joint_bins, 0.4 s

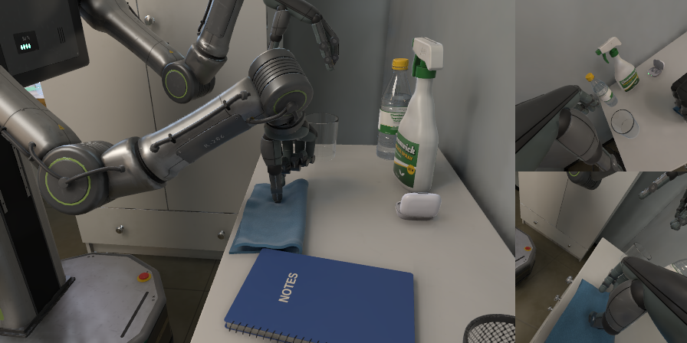R joints 43 15 78 56 -106 -64, 685 -182 21, 0 0 -100, 2 100 0, 26, tips 18 25 148, 18 86 149, 8 52 88, -12 48 78, -26 47 71. L joints 55 -10 100 -14 -116 12, 708 45 207, 0 0 -100, -100 0 0, 114, tips 18 13 147, 25 -124 148, 5 -124 149, -15 -125 145, -33 -123 122. Torso joints 648. Camera 757 -850 364, -15 89 -42, 99 15 -4

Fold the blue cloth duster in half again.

128 129 128 129 128 128 38 129 134 128 128 124 128 128 128 128 128 128 128 128 128 128 128 128 128 128 128 128 255 128 128 128 128 128 128 128 128 128 128 128 128 128 128 128 128
